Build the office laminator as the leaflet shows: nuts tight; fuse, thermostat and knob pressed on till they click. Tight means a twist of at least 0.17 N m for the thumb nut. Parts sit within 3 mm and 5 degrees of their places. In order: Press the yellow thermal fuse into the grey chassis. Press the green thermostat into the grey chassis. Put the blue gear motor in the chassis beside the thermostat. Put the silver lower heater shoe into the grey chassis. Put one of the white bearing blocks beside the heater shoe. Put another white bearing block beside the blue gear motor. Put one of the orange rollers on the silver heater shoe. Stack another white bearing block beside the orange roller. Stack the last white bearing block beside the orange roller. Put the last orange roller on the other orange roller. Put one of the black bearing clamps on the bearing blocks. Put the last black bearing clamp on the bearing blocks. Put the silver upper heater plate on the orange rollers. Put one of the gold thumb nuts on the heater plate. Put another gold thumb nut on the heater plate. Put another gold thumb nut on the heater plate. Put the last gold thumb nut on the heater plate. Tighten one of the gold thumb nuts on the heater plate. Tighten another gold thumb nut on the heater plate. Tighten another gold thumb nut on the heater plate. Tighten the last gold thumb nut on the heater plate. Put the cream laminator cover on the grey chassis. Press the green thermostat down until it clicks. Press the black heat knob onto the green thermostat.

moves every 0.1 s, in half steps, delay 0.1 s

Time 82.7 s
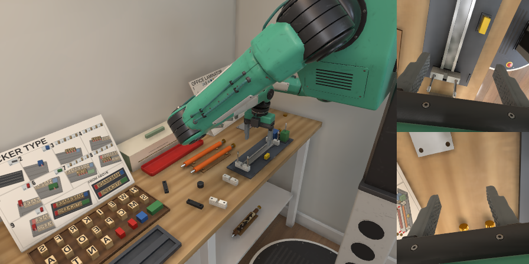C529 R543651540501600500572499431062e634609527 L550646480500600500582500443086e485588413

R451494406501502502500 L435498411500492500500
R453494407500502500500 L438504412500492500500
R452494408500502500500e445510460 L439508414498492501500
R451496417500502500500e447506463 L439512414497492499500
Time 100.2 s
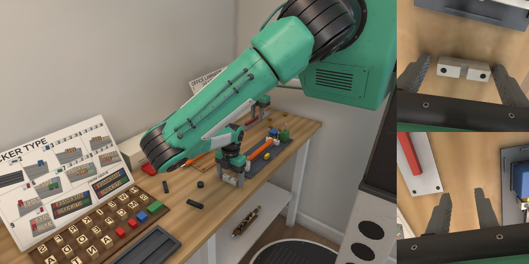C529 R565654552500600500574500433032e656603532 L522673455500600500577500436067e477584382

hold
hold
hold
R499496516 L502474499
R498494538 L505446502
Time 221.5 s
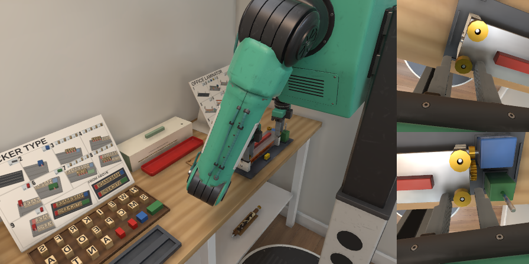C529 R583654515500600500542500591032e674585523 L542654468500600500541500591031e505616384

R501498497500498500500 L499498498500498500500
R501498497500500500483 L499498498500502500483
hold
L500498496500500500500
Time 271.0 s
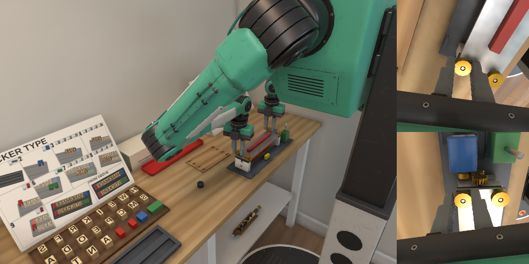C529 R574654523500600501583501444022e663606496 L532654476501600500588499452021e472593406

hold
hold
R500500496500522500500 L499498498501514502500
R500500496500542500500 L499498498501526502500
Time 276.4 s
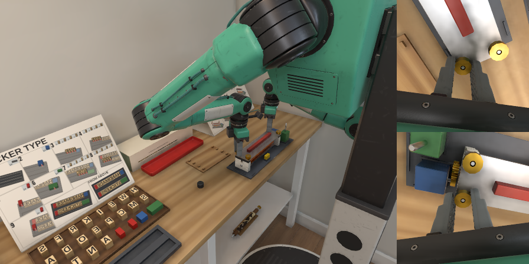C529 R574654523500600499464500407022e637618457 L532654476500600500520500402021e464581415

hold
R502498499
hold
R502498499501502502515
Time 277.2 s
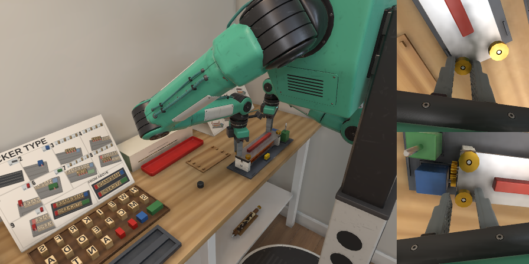C529 R574654523500600500458500409031e635618455 L532654476500600500520500402021e464581415

R501498497500456500500e518500520
R500498500500416500500
R502498499500398500500
R502498499500394500500e577484592
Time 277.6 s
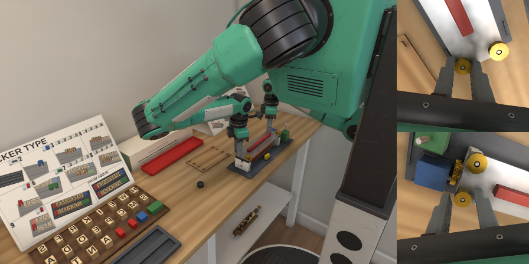C529 R574654523500600500507500400031e644617464 L532654476500600500520500402021e464581415

R499498498500394500500
R499498498498394501500
R499498498498394501500e556468599
R501498497498402501500
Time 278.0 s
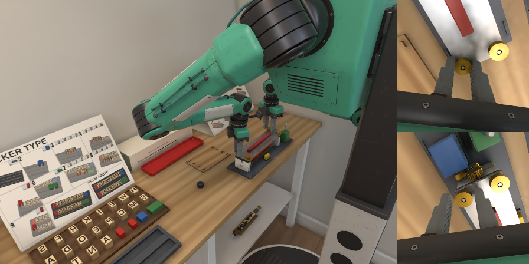C529 R574654523500600500569500427031e658611485 L532654476500600500520500402021e464581415

R501498497498438501500
R501498497
R501498497501496502500
R501498497501500502483
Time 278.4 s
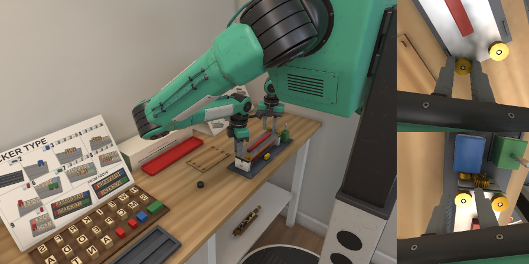C529 R574654523500600500591500458031e661608492 L532654476500600500520500402021e464581415

hold
hold
hold
R499498498500504500500
R498498496500524500500
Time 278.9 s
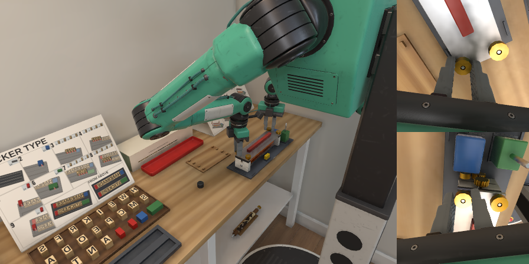C529 R574654523500600500591500458022e661608492 L532654476500600500520500402021e464581415

R500498496500542500500
R500498496500534500500
hold
hold
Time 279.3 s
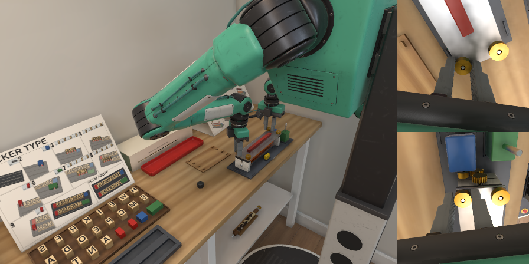C529 R574654523500600500580500440022e659611486 L532654476500600500520500402021e464581415

R499498498500522500500
R502498499500542500490e480514467
R501498497502534499500
hold
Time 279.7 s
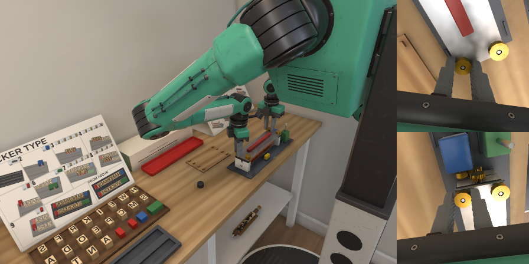C529 R574654523500600500567500426021e656613481 L532654476500600500520500402021e464581415

hold
hold
hold
R499498498499522503500
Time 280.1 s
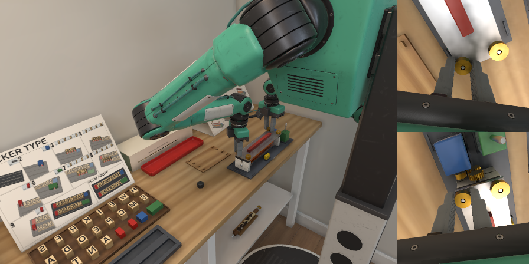C529 R574654523501600500565500424021e656613481 L532654476500600500520500402021e464581415

R499498498499542503500
R499498498500534500500
hold
hold
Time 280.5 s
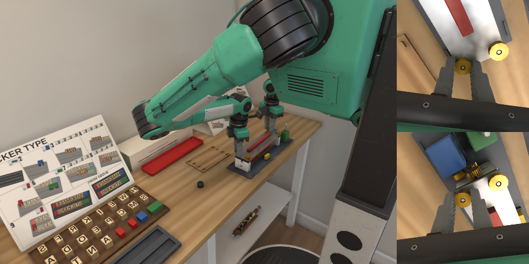C529 R574654523500600500550500413021e653614476 L532654476500600500520500402021e464581415

R501498497501502502514 L501498497500502500514
R501498497501502502510 L501498497500502500510
R501498497500502500500
hold
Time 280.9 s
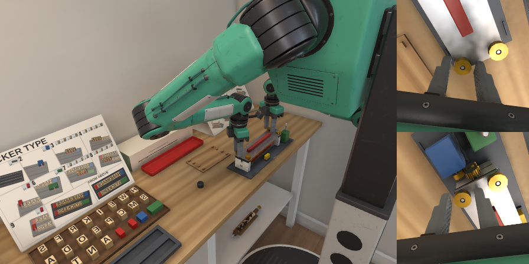C529 R574654523500600500549500413031e653614475 L532654476500600500519499402031e464581415

R500494500 L500496500
R501476502 L496478502500498500500
R503460512502498499500e498500523 L487460504500496500531
R507468543502494499500e498498547 L458458518500488500500
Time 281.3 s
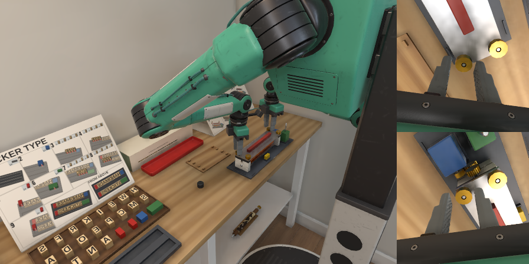C529 R574649524500600500549500413031e652614477 L531650477500600499520499402034e463579415

R510486577500488500500 L430464535500482500500
R515498601500486500500 L411474549500480500500
R518502611500488500500 L401480556501480502500
R517504614500488500500 L399484553501480502500
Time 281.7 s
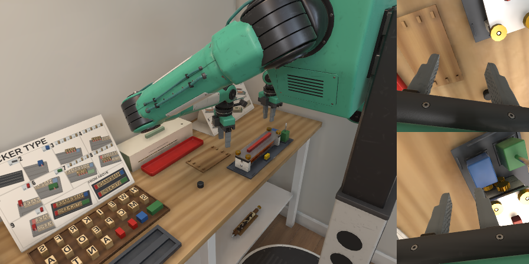C529 R577648544500600500557500418031e651613491 L513644486500600499534499406062e458573414

R517506614500486500500e492480581 L397484549500480500500
R518508611501486502500e493476579 L399486548500480500500
R519508610503488501500 L400486550503480501500
R518506607503488501500 L402484551503480501500
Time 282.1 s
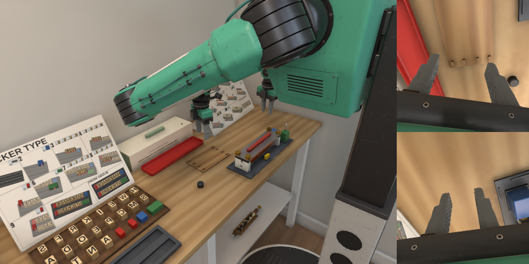C529 R580651568500600500564500423031e650608507 L491641498500600500547499412062e455569414

R516504603502488499500 L402480551500480500500
R519504604500488500500 L400476550501480502500e498472528
R519504604501488502500 L397476549501480502500e499472531
R516504590503490501500 L398478546501480502500e505476533
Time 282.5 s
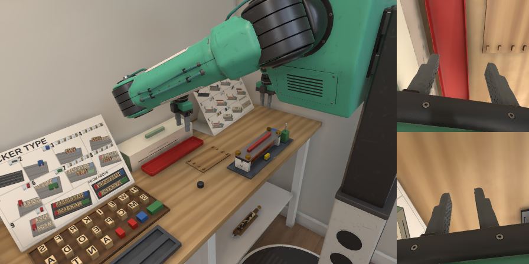C529 R584652592499600500571500430031e646603521 L470637509500600500560499420062e454563419

R510502568502492499500 L400482546500480500500e513480540
R506500535 L399482548503480501500e518478551
R503498510 L403486548503480501500
L421488540501484502500
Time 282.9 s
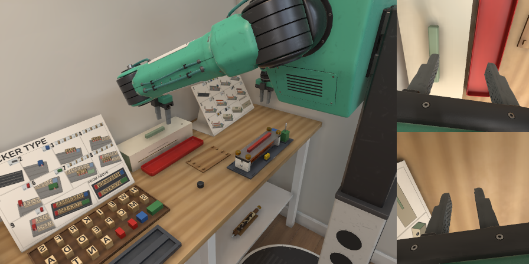C529 R585653601500600500573500432031e643600527 L448634520501600500571499430062e457559428

L445488529501488502500
L471492514
hold
hold
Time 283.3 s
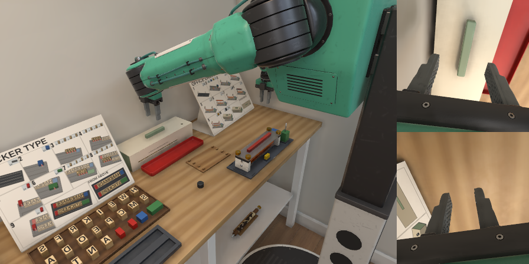C529 R585653601500600500573500432031e643600527 L440633524500600500575500434062e460557434

hold
hold
hold
hold
L504498498
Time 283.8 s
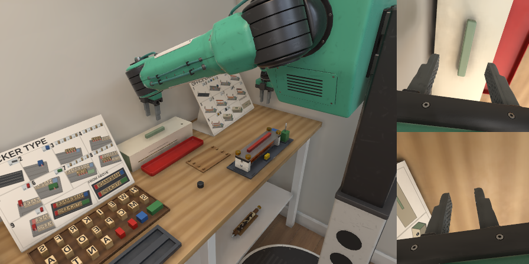C529 R585653601500600500573500432031e643600527 L440633524500600500575500434062e460557434

hold
hold
L500498496
hold
L501510493500500500476
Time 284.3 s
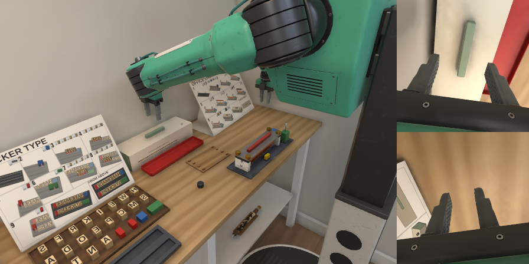C529 R585653601500600500573500432031e643600527 L441633524500600500575500434062e461557434

L500532487500498500500
L500554482
L500568482
L499566485
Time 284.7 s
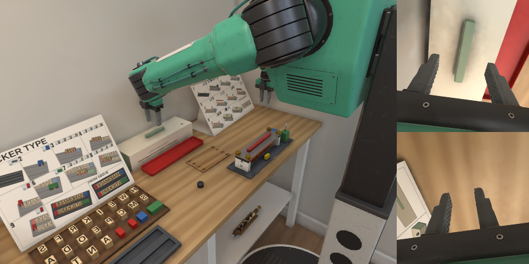C529 R585653601500600500573500432031e643600527 L441645521500600500575500434062e463562434

L501556488
L502536495
L502516495
hold
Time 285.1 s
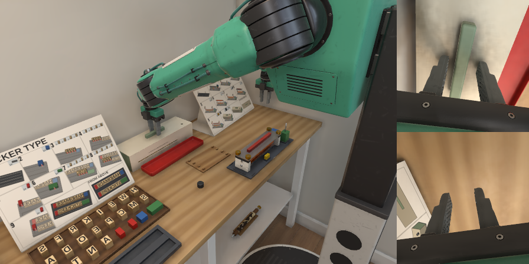C529 R585653601500600500573500432031e643600527 L441652521500600500575500434038e467566436

hold
L501498497500500500469
hold
hold
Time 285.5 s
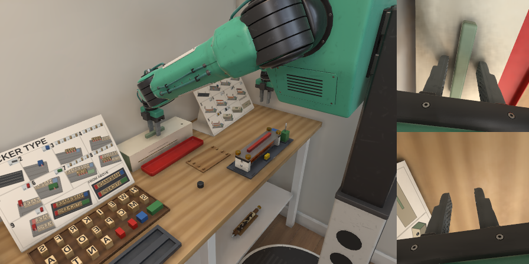C529 R585653601500600500573500432031e643600527 L441652520500600500575500434018e467566436

hold
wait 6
L500494496
hold
hold
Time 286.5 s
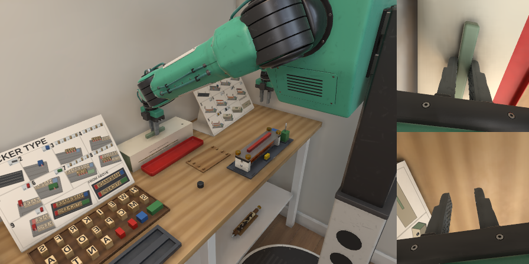C529 R585653601500600500573500432031e643600527 L441652520500600500575500434016e467566436

hold
L498470496
L499444494e473474491
L507432486
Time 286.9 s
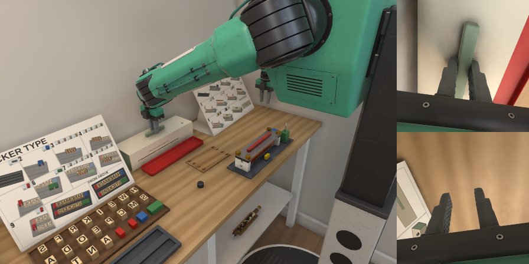C529 R585653601500600500573500432031e643600527 L440647520500600500575500434016e464563434

R500496496 L526436475
L549448459
L569460445
L583470436
